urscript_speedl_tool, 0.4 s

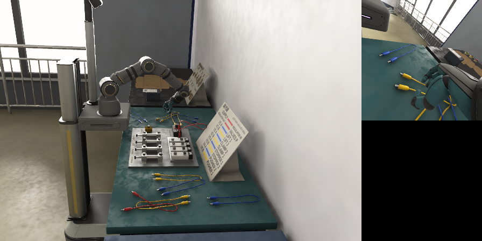R -56 769 1949, -21 97 -15, -60 -1 80, 13, tips 14 22 91, 14 58 91, 6 37 62. Base. Camera 832, 2 39 92, 100 -6 0

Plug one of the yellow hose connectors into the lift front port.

speedl(in_tool([-0.021, 0.032, 0.023, 0.22, 0.38, -0.52]), a=5)
rq_move(213)
set_thumb([0.000, 0.000, 0.000])
set_index([0.000, 0.000, 0.000])
set_middle([0.000, 0.000, 0.000])
set_base([0.000, 0.000, 0.000])
